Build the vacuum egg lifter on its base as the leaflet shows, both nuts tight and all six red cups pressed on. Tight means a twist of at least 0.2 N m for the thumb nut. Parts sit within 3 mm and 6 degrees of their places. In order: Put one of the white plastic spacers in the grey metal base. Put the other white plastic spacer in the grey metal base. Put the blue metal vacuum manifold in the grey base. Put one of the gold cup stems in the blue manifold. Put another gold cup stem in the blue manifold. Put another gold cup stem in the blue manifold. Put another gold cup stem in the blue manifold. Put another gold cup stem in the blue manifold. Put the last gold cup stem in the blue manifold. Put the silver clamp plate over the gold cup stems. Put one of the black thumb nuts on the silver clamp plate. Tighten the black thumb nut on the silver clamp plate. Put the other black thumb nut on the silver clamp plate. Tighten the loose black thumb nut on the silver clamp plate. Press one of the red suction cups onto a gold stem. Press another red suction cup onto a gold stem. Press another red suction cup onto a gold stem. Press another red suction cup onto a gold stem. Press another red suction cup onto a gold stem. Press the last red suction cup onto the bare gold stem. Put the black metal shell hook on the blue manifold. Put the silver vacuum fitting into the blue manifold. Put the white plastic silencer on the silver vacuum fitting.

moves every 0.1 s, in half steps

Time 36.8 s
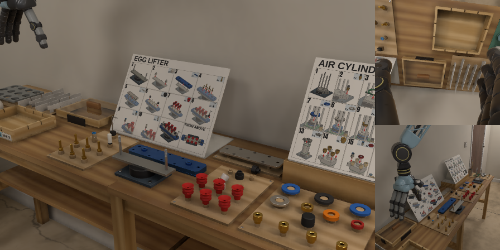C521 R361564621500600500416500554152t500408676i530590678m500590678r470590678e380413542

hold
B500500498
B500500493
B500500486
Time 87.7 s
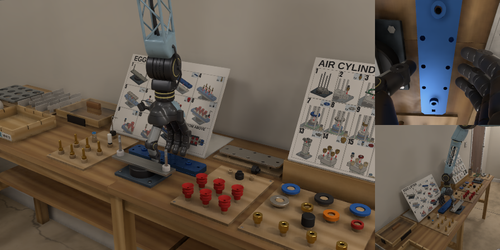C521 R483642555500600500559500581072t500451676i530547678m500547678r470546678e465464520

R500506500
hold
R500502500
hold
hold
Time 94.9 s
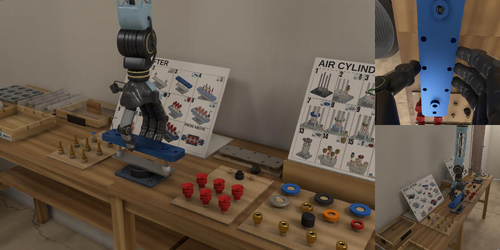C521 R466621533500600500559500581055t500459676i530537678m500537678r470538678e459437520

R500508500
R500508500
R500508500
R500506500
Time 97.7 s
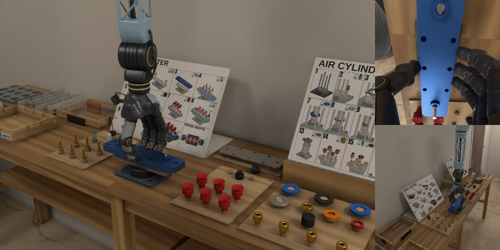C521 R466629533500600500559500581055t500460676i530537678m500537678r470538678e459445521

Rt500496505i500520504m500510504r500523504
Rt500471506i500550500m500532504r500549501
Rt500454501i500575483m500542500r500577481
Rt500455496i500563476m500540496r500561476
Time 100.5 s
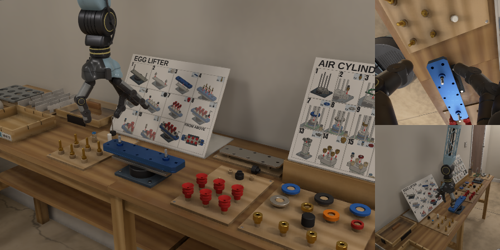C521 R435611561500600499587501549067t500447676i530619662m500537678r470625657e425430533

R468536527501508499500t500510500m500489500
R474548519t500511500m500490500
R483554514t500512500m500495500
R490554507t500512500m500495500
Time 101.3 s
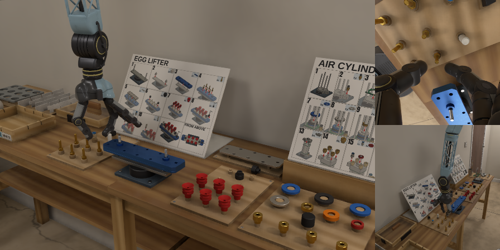C521 R429628566500600500589500545028t500471676i530620661m500522678r470625657e419446539

Rt500503500i500505495m500501500r500500501
Rt500504500r500501499
R500500500t500500501m500506502
R500502500t500504499i500504497m500493498r500499500
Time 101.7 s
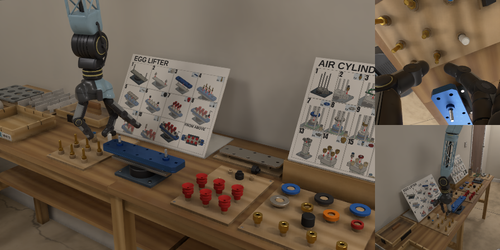C521 R429628566500600500589500545025t500473675i530619662m500522678r470622659e419446539

R501504499t500502500i500505495m500501500r500502498
R501508499t500503499i500504496m500497499
R500510497t500507498i500498501m500492497r500501499
R500512497t500499501i500502498m500502501r500504496
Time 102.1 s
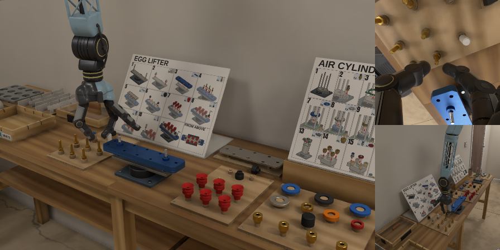C521 R429629566500600500589500545016t500477675i530622659m500516676r470620661e419448539

R500512497t500502500i500501500m500498500r500503497
R501512499t500497501i500503498m500506502r500506495
R500512500t500499501r500505496
R499512499r500505495
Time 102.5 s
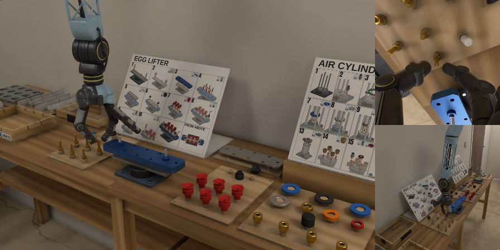C521 R429632565500600500589500545019t500477675i530625657m500519677r470622659e419450539

R499510499t500500501
R501510501t500501500m500501501
R503510500r500501499
R501510499
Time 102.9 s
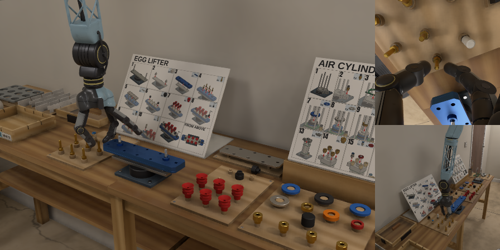C521 R429634565500600500589500545021t500477676i530625657m500521678r470624657e420453540

R500508500
R500506500
hold
hold
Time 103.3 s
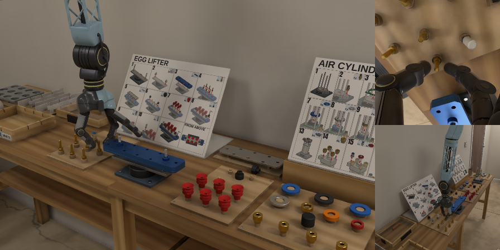C521 R429636565500600500589500545021t500477676i530625657m500521678r470625657e420454540

Rm500499500
Rt500504500m500496500
R497500500t500503499i500499501m500495498r500498502
Rt500501500i500499500m500498500r500500501
Rt500503500m500497500
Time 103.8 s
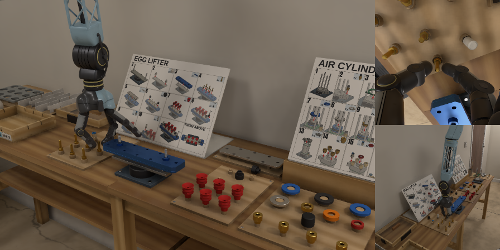C521 R429636565500600500589500545015t500479675i530624658m500517677r470624657e419454540

Rt500504501i500501499m500497501
Rt500504500m500495500
Rt500505500m500495500
Rt500505500m500495500r500502498
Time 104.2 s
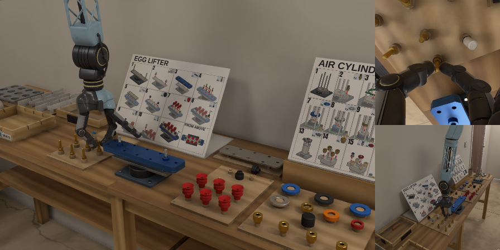C521 R429636565500600500589500545007t500483676i530622659m500513678r470623659e419454540

Rt500502500m500498500
Rt500502499i500502498m500495498r500502498
Rt500505497i500499501m500491495r500499501
Rt500507496i500494505m500488494r500494505
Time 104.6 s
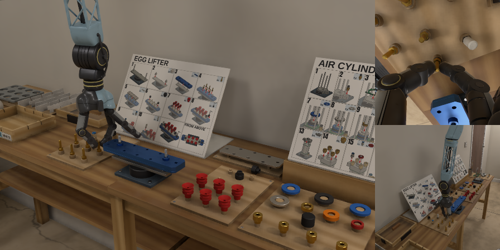C521 R429636565500600500589500545004t500484676i530622660m500512678r470621660e419454540

Rt500507497i500491507m500489495r500492507
Ri500491507r500491507
Ri500492506m500489496r500493505
Ri500493505r500495503
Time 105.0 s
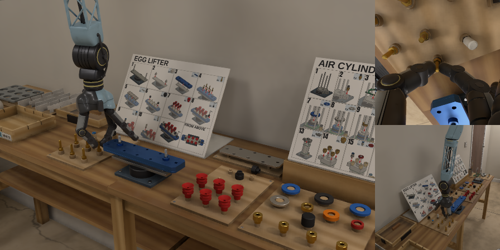C521 R429636565500600500589500545003t500485675i530612667m500511677r470611668e419454540

R500498500i500496502
R500494500
R500490500i500498501r500504498
R500482497i500494504
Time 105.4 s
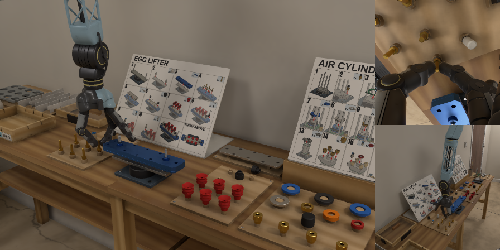C521 R429635565500600500589500545003t500485675i530607670m500511678r470604673e419453540

R500476497
R501466499
R501460499i500500499r500499500
R506454495
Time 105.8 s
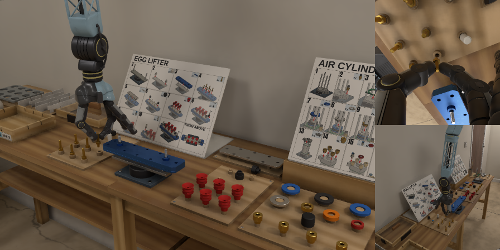C521 R429628565500600500589500545003t500485675i530601674m500511678r470607671e419446539

R513450493i500500499r500497502
R519444488i500495502r500495503
R522442485i500493503
R525440482r500498501
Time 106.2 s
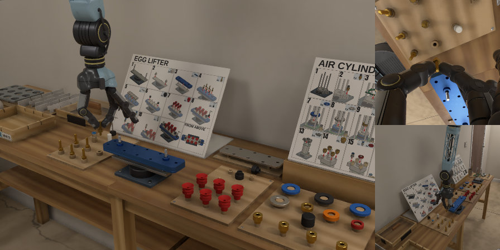C521 R432617563500600501589499546003t500485675i530598675m500511678r470602673e422435536

R528444480r500499500
R535456476
R542470472r500498501
R551484466r500496502
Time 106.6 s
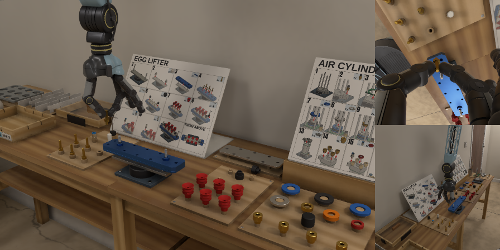C521 R439607558500600500589499545003t500485675i530595676m500511678r470601674e427426531

R555494465
R557500461499500501500
R557500458
R558498460
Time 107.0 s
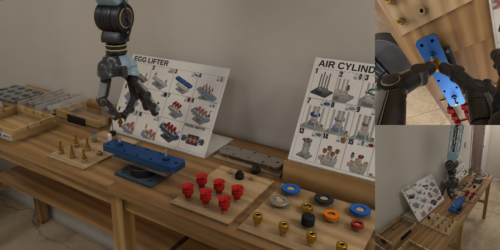C521 R451606549500600500589500546003t500485675i530595676m500511678r470598675e439424526

R558498462r500498500
R558500462
R558502460r500498501
R558502460
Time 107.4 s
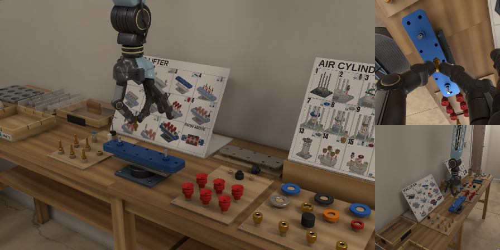C521 R464606541500600500589500546003t500485675i530595676m500511678r470595676e450424520

R558502460
R558502460
R555504462
R544512470
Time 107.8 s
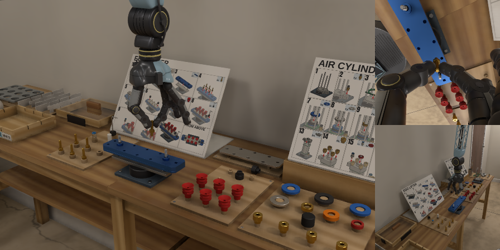C521 R476607533500600500589500545003t500485675i530595676m500511678r470595677e461425513

R529522481
R513530491
R504534496
R500532500
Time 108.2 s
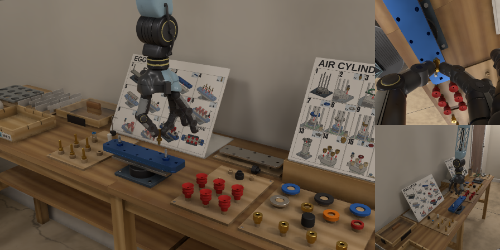C521 R480613530500600500589501545003t500485675i530595676m500511678r470595677e466430512

R499526499
R500516500
R501510501
hold
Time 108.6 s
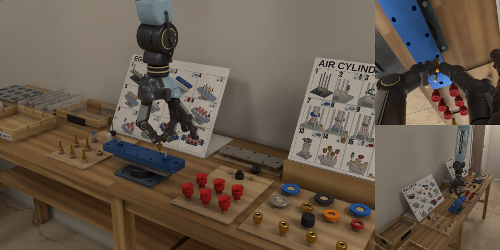C521 R480617530500600500589500545003t500485675i530595676m500511678r470595677e466434513

hold
hold
R499500499501500499500
R500502500502500496500
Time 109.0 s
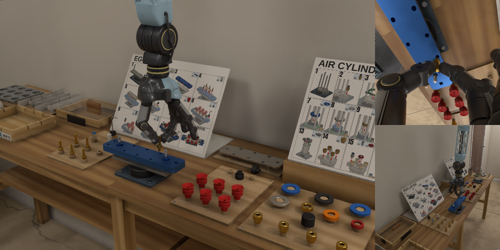C521 R480617530500600500589500545003t500485675i530595676m500511678r470595677e466434513

R499504501503500492500
R499504501503500492500
R499502501503500494500
R500502500
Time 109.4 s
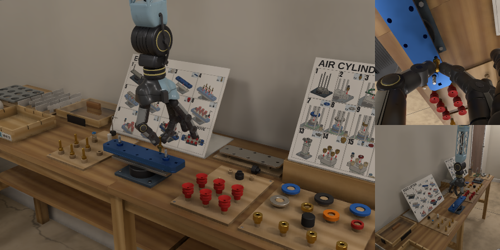C521 R480618531505600502589495545003t500485675i530595676m500511678r470595677e463435516

R500504497
R500504500
R500504500
R500504500
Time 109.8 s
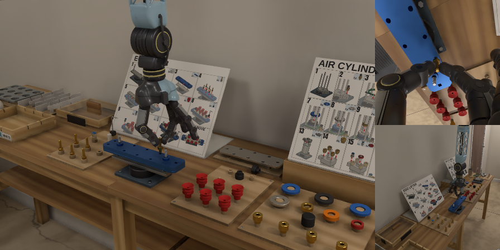C521 R480619530505600502589494545003t500485675i530595676m500511678r470595677e463436516

hold
R500502500
R500502500
R500504500
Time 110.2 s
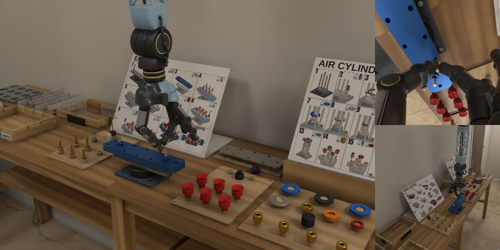C521 R480620530505600502589494545003t500485675i530595676m500511678r470595677e463436516

R500504500
R500504500
R501506501
R501506501
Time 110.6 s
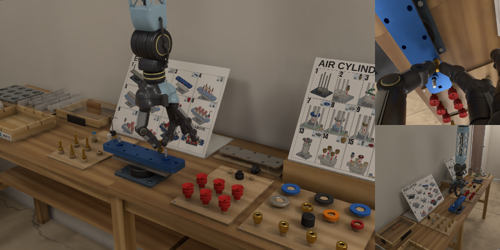C521 R480621531505600502589494545003t500485675i530595676m500511678r470595677e463437516

R500506500
R500506500
hold
R500502500
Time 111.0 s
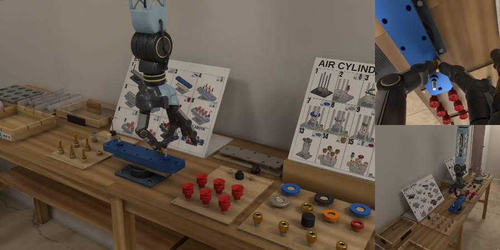C521 R480622531505600502589494545003t500485675i530595676m500511678r470595677e464439517

R499502499
R499502499
R500502500
R500502500
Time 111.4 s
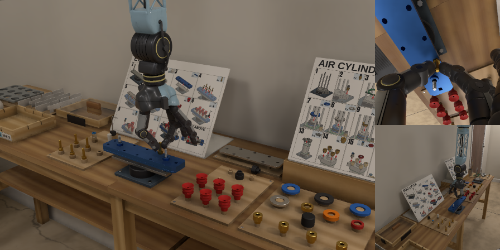C521 R480622530505600502589494545003t500485675i530595676m500511678r470595677e464439517

R500504500
R500500500
hold
hold
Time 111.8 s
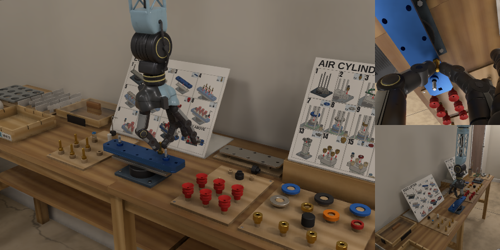C521 R480622530505600502589494545003t500485675i530595676m500511678r470595677e464439517

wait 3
Rt500505499m500492497
Rt500501499m500498499
Rt500499500m500501500
hold
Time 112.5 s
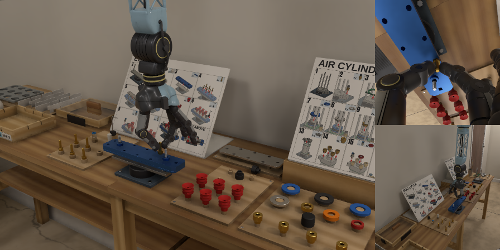C521 R480622530505600502589494545006t500484675i530595676m500513678r470595677e464439517

Rt500499500m500501500
Rt500499500
Rt500496500m500503500
Rt500492500i500511495m500508500r500511494
Rt500493500i500520489r500517491
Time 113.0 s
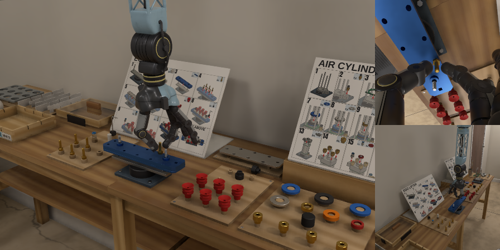C521 R480622531505600502589494545016t500479676i530602673m500518678r470600674e464439517

Rt500496500i500520488r500520487
Rt500499500i500515489r500516489
Ri500511492r500513490
Ri500507494
